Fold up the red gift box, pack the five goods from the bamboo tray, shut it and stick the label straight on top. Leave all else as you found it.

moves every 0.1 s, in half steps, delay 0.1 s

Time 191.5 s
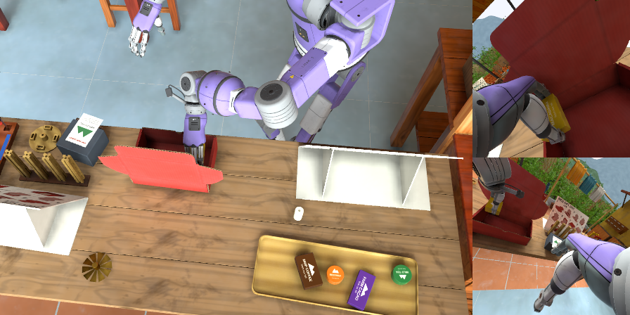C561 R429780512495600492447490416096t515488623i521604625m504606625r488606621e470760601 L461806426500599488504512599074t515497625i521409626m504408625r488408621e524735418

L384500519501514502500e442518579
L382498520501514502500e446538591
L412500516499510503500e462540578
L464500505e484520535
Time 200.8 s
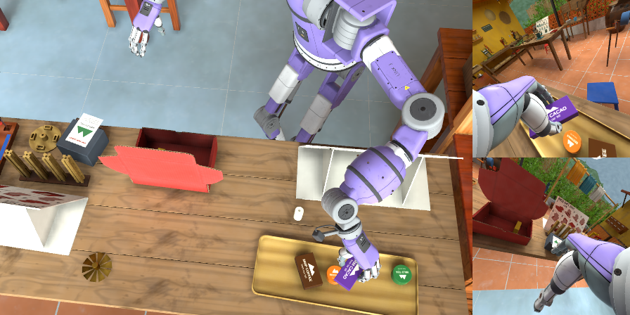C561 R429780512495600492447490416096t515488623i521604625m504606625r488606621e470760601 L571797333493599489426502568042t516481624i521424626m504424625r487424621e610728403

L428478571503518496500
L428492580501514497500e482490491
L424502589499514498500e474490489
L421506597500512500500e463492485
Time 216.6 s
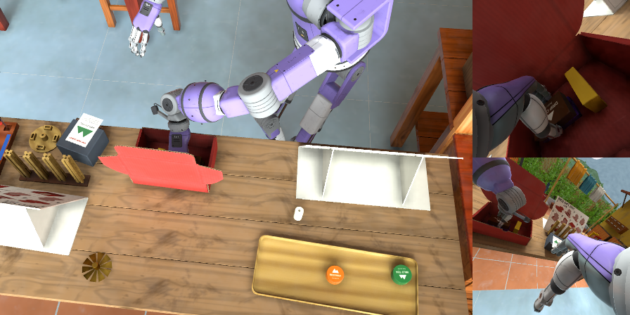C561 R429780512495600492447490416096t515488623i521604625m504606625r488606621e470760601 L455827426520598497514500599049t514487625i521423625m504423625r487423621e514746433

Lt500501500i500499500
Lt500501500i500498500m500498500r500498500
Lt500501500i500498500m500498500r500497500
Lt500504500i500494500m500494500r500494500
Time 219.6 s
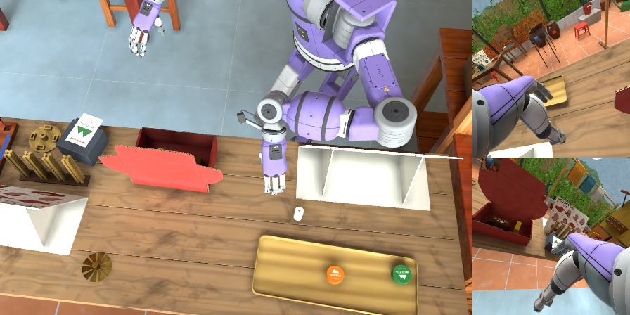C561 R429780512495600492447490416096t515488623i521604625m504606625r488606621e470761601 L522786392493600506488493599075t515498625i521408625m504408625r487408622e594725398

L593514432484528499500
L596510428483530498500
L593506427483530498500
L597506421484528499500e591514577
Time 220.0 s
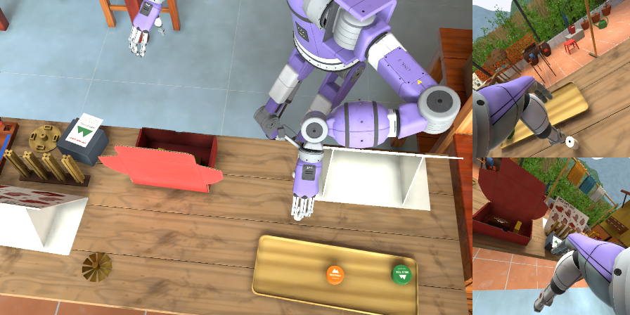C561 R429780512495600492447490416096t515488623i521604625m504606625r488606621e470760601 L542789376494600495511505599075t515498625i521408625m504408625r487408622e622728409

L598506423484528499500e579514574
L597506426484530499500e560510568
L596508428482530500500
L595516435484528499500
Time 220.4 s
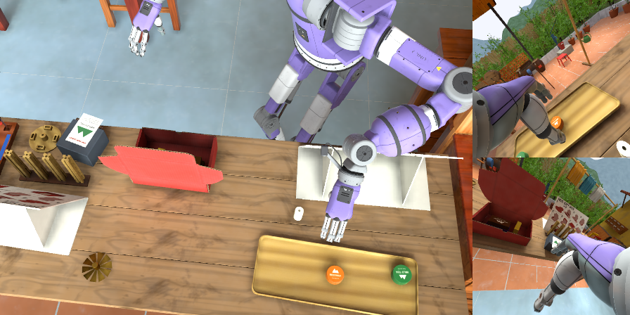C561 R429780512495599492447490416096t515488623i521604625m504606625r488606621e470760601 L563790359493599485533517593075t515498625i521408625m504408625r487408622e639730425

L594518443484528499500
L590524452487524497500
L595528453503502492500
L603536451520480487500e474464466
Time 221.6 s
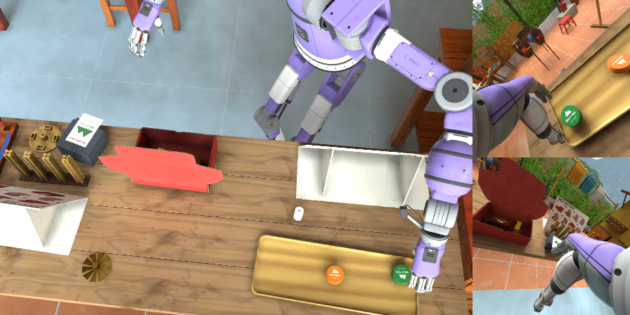C561 R429780512495600492447490416096t515488623i521604625m504606625r488606621e470761601 L620812335512599507522490597075t515498625i521408625m504408625r487408622e632725418

L484538504t500498500i500503500m500502500r500502500
L471574506t500497500i500502500m500501500
L479578504t500488500i500507500m500504499
L492566502t500499500i500501500m500501500
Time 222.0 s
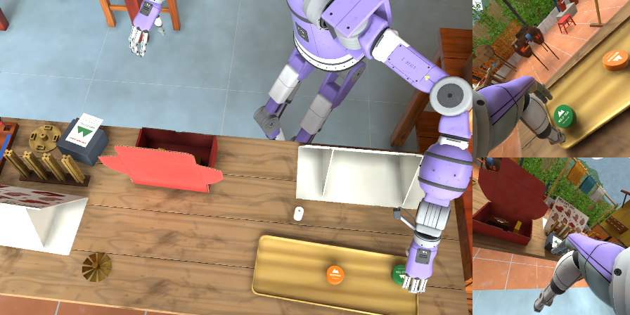C561 R429780512495600492447490416096t515488623i521604625m504606625r488606621e470761601 L617820336512599507522490597072t515497625i521410625m504409625r487409622e629727415

L498536501
hold
L500502500
hold
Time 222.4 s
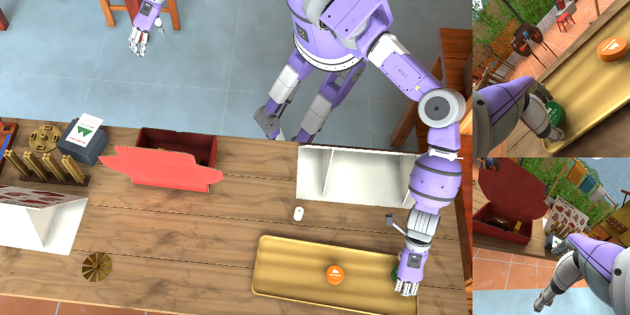C561 R429780512495600492447490416096t515488623i521604625m504606625r488606621e470761601 L616829336512599507522490597069t515495625i521411625m504410625r487410622e624731411

L500500500t500498500i500503500m500503500r500503500
Lt500493500i500508500m500508500r500508500
Lt500489500i500512500m500512500r500512500
Lt500489500i500512500m500512500r500512500
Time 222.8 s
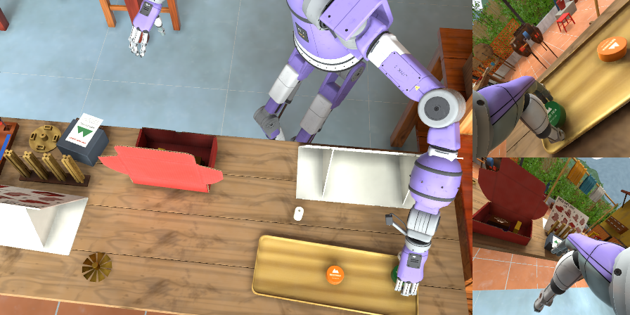C561 R429780512495600492447490416096t515488623i521604625m504606625r488606621e470761601 L616829336512599507522491597064t515493625i521415625m504414625r487413622e624731411

Lt500490500i500505500m500510500r500510500
Lt500501500i500501500m500500499
Lt500490499i500505499m500502499
Lt501479496i500512498m500505498
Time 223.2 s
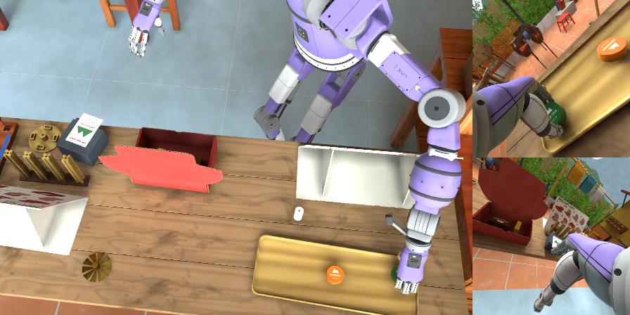C561 R429780512495600492447490416096t515488623i521604625m504606625r488606621e470761601 L616829336512599507522491597049t515487625i521423626m504423626r487427622e624731411

Lt502471493i499516497m500508498
Lt502473494
Lt502472493i499519496m501512498r500503500
hold
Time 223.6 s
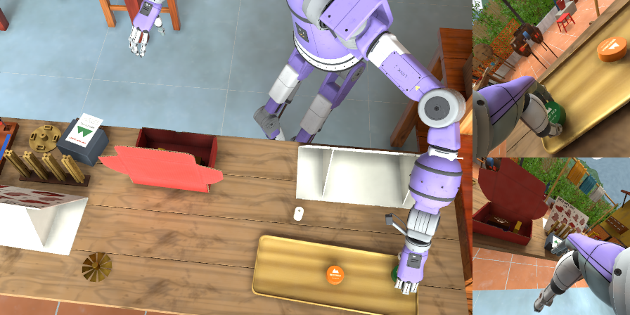C561 R429780512495600492447490416096t515488623i521604625m504606625r488606621e470761601 L616829336512599507522491597046t515484624i521423625m503422625r487427622e624731411

L500494500
L497462499
L494426501
L485412506498504501500
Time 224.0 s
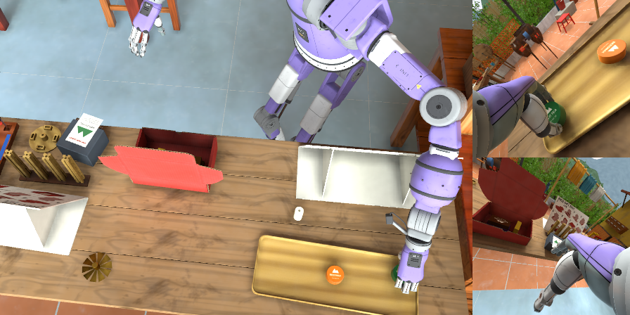C561 R429780512495600492447490416096t515488623i521604625m504606625r488606621e470761601 L615826336512599507522491597046t515484624i521424625m504422626r487430622e626729413

L471410508493510504500e543472541
L446420512483520511500
L421426518473532518500
L405434526467538519500
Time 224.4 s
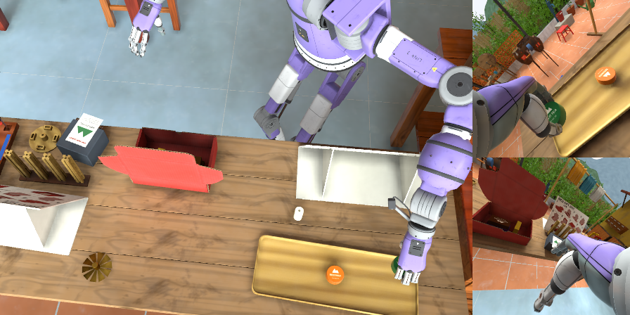C561 R429780512495600492447490416096t515488623i521604625m504606625r488606621e470760601 L608807337509600499530498595046t515484624i521424625m504422626r487430622e635723421

L397444535469534518500
L396460547481520516500e525526532
L400472554493504513500e519544524
L400478558504488507500
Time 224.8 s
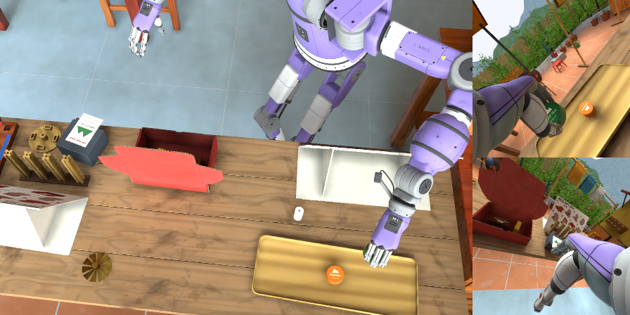C561 R429780512495600492447490416096t515488623i521604625m504606625r488606621e470761601 L587795344494597478549522584046t515484624i521424625m504422626r487430622e642723429

L406482557513476503500
L401484562515472503500
L399488566517470502500
L403490570517470502500
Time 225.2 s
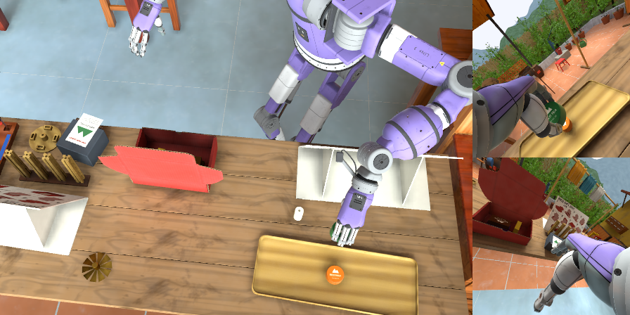C561 R429780512495600492447490416096t515488623i521604625m504606625r488606621e470760601 L565790358493598483535518592046t515484624i521424625m504422626r487430622e639729426

L405492574517470502500
L402490577518470500500
L403490574518470500500
L399492574519470502500e373488428
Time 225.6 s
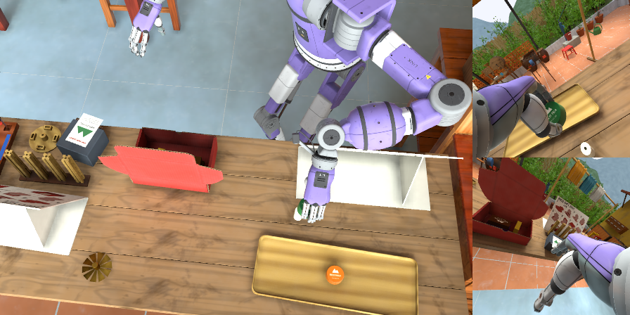C561 R429780512495600492447490416096t515488623i521604625m504606625r488606621e470760601 L544788374494600493513507599046t515484624i521424625m504422626r487430622e624728411

L400496572518470500500e367480438
L402492571518470500500
L405492574516470501500
L407494577517470502500
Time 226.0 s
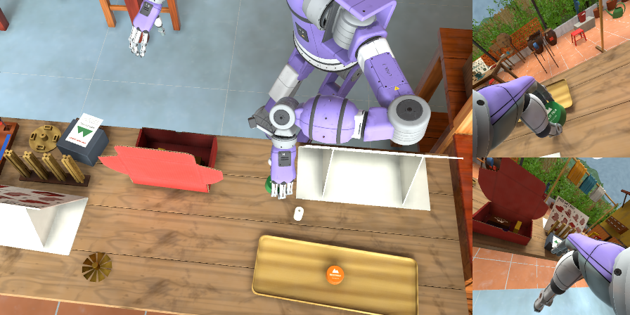C561 R429780512495600492447490416096t515488623i521604625m504606625r488606621e470760601 L522786391493600505490494599046t515484624i521424625m504422626r487430622e595725398

L406498575517470502500e368494496
L405502569517470502500e376496508
L402506564516472501500e379504517
L400514558510488497500e381510527
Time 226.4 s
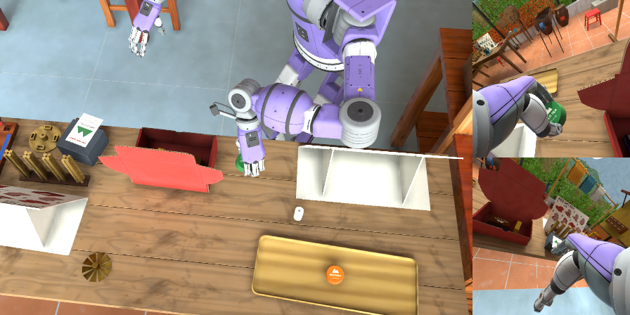C561 R429780512495600492447490416096t515488623i521604625m504606625r488606621e470760601 L501785407489598515467482593046t515484624i521424625m504423626r487430622e567724397

L397520553499508494500e382512538
L393528546489528492500e386512550
L390542543484540490500e387514560
L390550536483546489500e394520570
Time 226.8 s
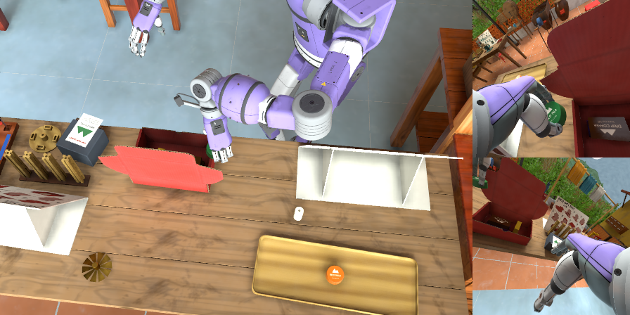C561 R429780512495600492447490416096t515488623i521604625m504606625r488606621e470760601 L479790419494599516469483594046t515484624i521424625m504423626r487430622e541727405

L389554530480548488500e403526579
L391554524481546489500e413528585
L397556524481544489500e425534590
L436532515488528495500
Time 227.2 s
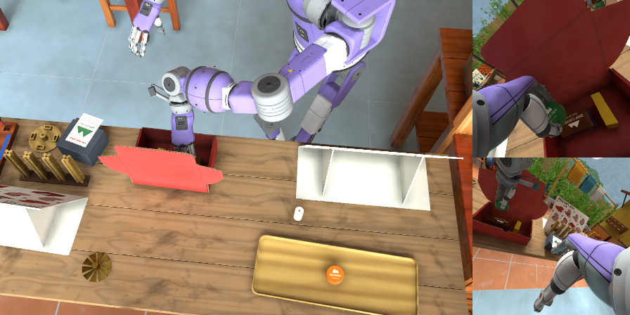C561 R429780512495600492447490416096t515488623i521604625m504606625r488606621e470760601 L456802426508600503501497600046t515484624i521424625m504423626r487430622e519732423

L479510504
hold
hold
L499500498
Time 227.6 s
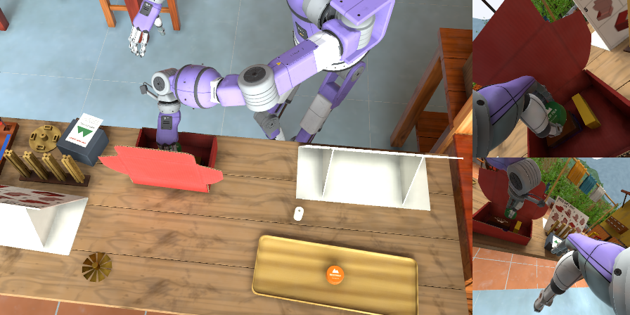C561 R429780512495600492447490416096t515488623i521604625m504606625r488606621e470760601 L448806428510599497513502599046t515484624i521424625m504423626r487430622e513735431

hold
L500520496506502499500
L499556489518502500500
L498574487520500499500
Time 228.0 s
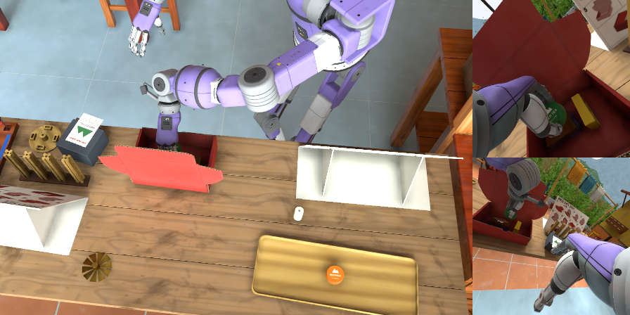C561 R429780512495600492447490416096t515488623i521604625m504606625r488606621e470760601 L448807428510599498514500599046t515484624i521424625m504423626r487430622e514736430

L501560493511500499500
L502538499
L500514500
L501508502
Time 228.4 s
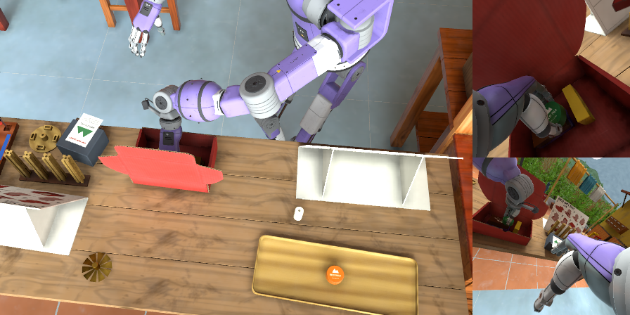C561 R429780512495600492447490416096t515488623i521604625m504606625r488606621e470760601 L447820426511599508514491599046t515484624i521424625m504423626r487430622e515744431

hold
hold
L499500498500500500500
hold
hold
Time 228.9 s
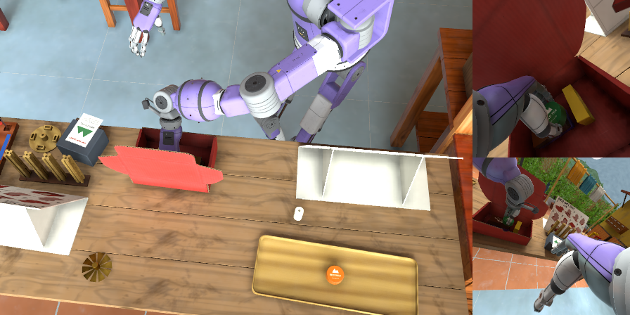C561 R429780512495600492447490416096t515488623i521604625m504606625r488606621e470760601 L447819426511599507514492599046t515484624i521424625m504423625r487430622e514744432

L500502500
L500500500
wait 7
Lt501477495i499515497m501509497
Lt500491499i500506499m500504499
Lt500501500i500499500m500499500
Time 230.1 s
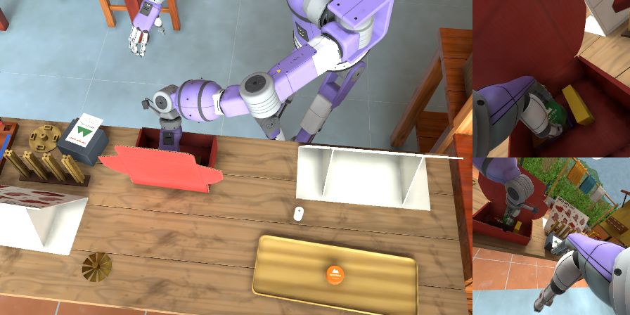C561 R429780512495600492447490416096t515488623i521604625m504606625r488606621e470760601 L447819426511599507514492599046t515484624i521424625m504423625r487430622e515744431

Lt500501500r500498500
Lt500501500i500498500m500498500r500497500
Lt500501500i500498500m500497500r500497500
Lt500504500i500495500m500495500r500494500
Lt500509500i500490500m500491500r500486500
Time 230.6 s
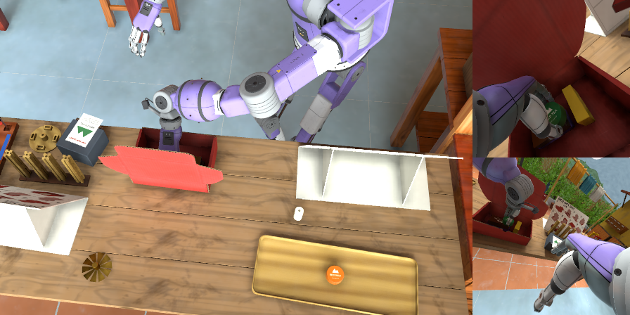C561 R429780512495600492447490416096t515488623i521604625m504606625r488606621e470760601 L447819426511599507514491599051t515487624i521422625m504420625r487428622e515744431

Lt500511500i500488500m500489500r500482500
Lt500507500m500492500
hold
hold
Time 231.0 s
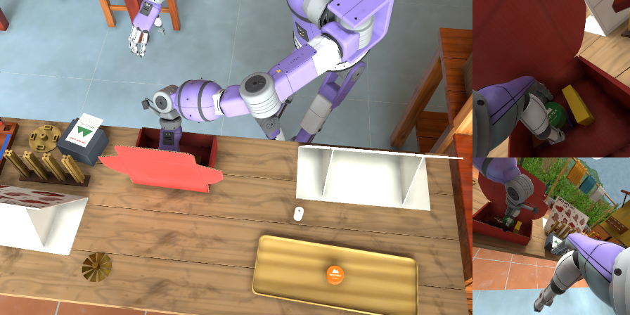C561 R429780512495600492447490416096t515488623i521604625m504606625r488606621e470760601 L447819426511599507514491599073t515497624i522409625m503409626r487410622e515744431

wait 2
L500496500
L503466501494500501500
L512436501487500502500
L544438493488498504500
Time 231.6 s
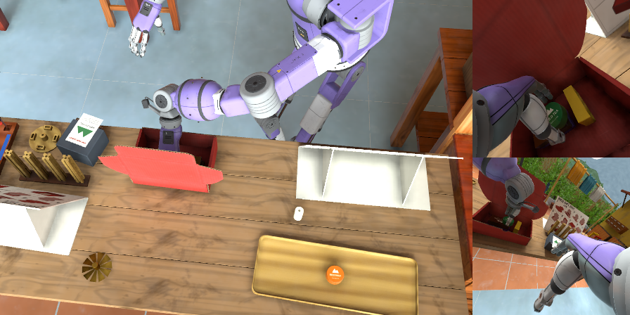C561 R429780512495600492447490416096t515488623i521604625m504606625r488606621e470760601 L448816426510599505514493599075t515498624i522409625m503408626r487408622e515742430

L580458486493494504500e550462431
L604472480495492503500
L615478479496490505500
L621484481496490505500
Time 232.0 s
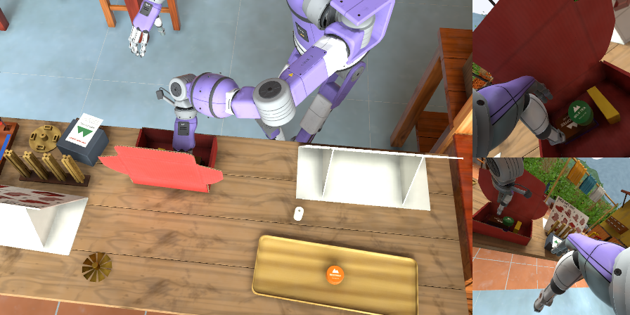C561 R429780512495600492447490416096t515488623i521604625m504606625r488606621e470761601 L462806424507600498511501599075t515498624i522408625m503408626r487408622e525734417

L623488482497490504500e585484443
L619490477497492504500e587484451
L613490471496492502500e591488458
L610492459496490502500e596490464
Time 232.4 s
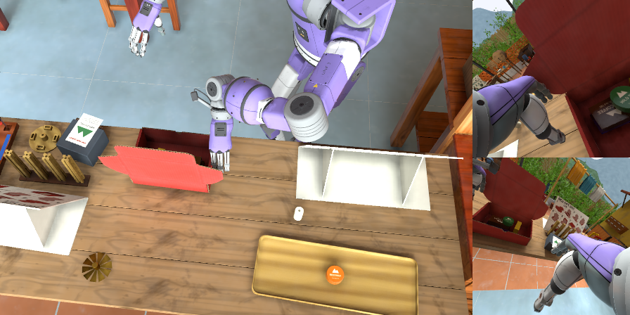C561 R429780512495600492447490416096t515488623i521604625m504606625r488606621e470760601 L488802419502600495504505600075t515498624i521408625m503408626r487408622e544730404

L599492451496488502500e597490470
L591492442498486496500e596490477
L589494432503484492500e596488486
L581494420503482489500e593486493
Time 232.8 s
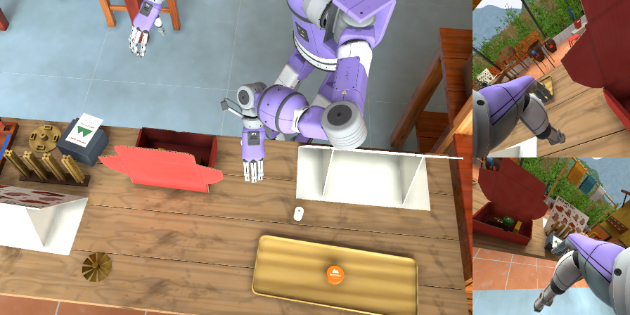C561 R429780512495600492447490416096t515488623i521604625m504606625r488606621e470761601 L510800408501600493496507600075t515498624i521408625m503408626r487408622e565728397

L575494410502482490500e588490500
L567494403502482490500e576492504
L562496398502482490500e564494506
L561498399502482490500e553496507
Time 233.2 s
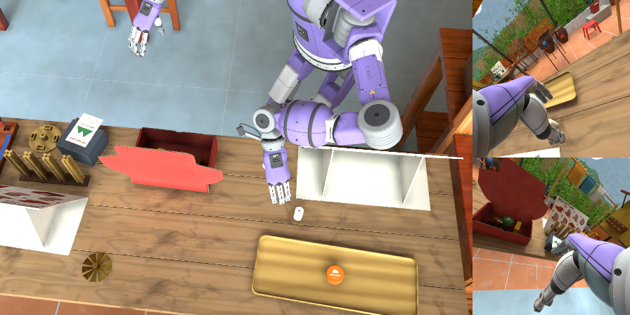C561 R429780512495600492447490416096t515488623i521604625m504606625r488606621e470760601 L527799389509600496483506598075t515498624i521408625m503408626r487408622e585726396

L563498400502482490500e542498508
L564500406502484490500e538498508
L564504411500484491500
L564510415499484494500
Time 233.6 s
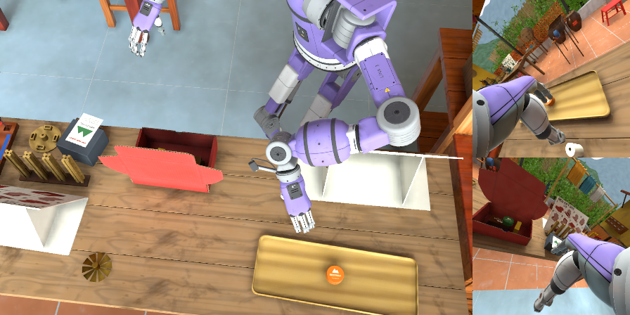C561 R429780512495600492447490416096t515488623i521604625m504606625r488606621e470760601 L540799367517599500470505595075t515498624i521408625m503408626r487408622e595725398

L566516419499484498500
L577530422498488510500
L590542422497490520500
L595554431495492525500
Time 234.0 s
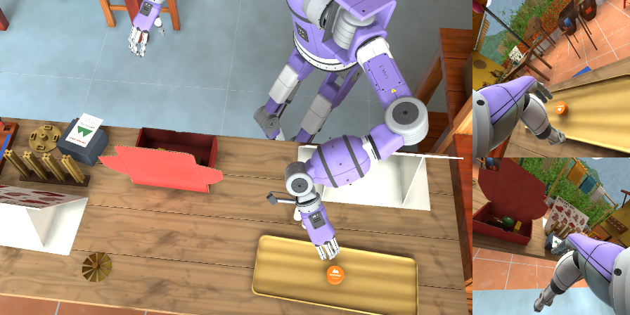C561 R429780512495600492447490416096t515488623i521604625m504606625r488606621e470761601 L555803349516599502460504591075t515498624i521408625m504408626r487408622e601727400

L590558443493494526500
L557540466496496518500
L517512489
hold
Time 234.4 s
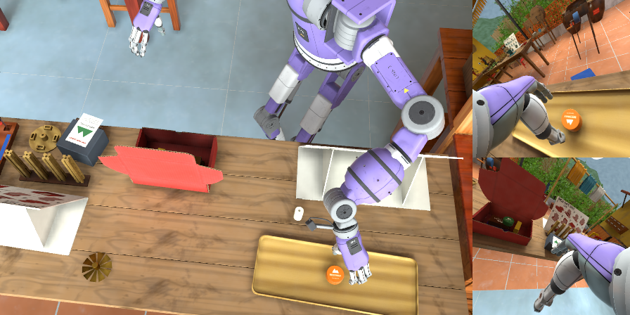C561 R430780512495600492447490416096t515488623i521604625m504606625r488606621e470761601 L572813337500600501455500589075t515498624i521408625m503408626r487408622e611730403

hold
hold
hold
L498502501
hold
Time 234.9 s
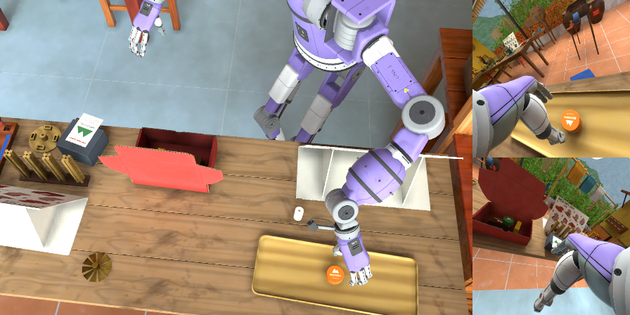C561 R429780512495600492447490416096t515488623i521604625m504606625r488606621e470760601 L572813337500600500455500589075t515498624i521408625m503408626r487408622e611730404

hold
hold
L483538498t500496500i500504500m501504500r500504500e469502487
L470574495t500492500i499504500m501502499e438514476
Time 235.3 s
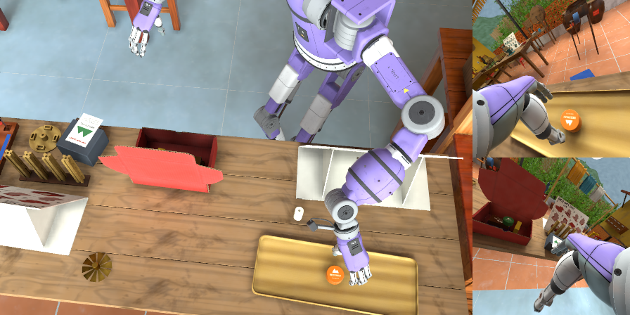C561 R429780512495600492447490416096t515488623i521604625m504606625r488606621e470760601 L572814337500600500455500589074t515498624i521409625m504408626r487408622e611730403

L475580495t500498500i500502500m500502500r500502500e443528480
L490568498t500495500i500503500m500502500r500501500
L498536501t500501500i500501500
L500510500
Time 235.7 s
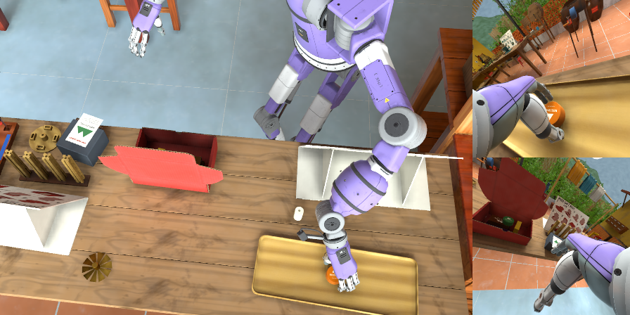C561 R429780512495600492447490416096t515488623i521604625m504606625r488606621e470761601 L568830336500600501455500589065t515492624i521413625m504412625r487412622e600735400

hold
L500500500
Lt500497500i500503500m500503500r500503500
Lt500492500i500509500m500508500r500508500
Lt500488500i500512500m500512500r500512500
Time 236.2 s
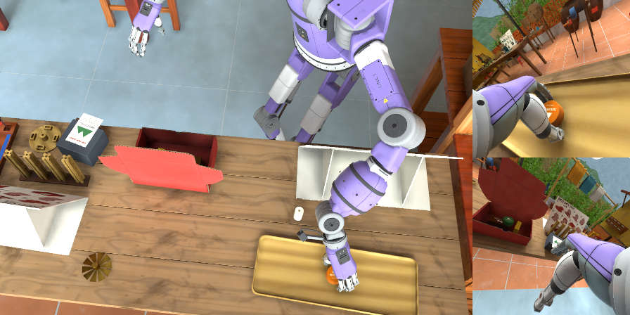C561 R429780512495600492447490416096t515488623i521604625m504606625r488606621e470760601 L568831336500600500455500589062t515492624i521415625m504414625r487414622e599736399

Lt500489500i500512500m500512500r500512500
Lt500490500i500505500m500507500r500507500
Lt500498500m500501500r500505500
Lt501486498i500507499m500503499
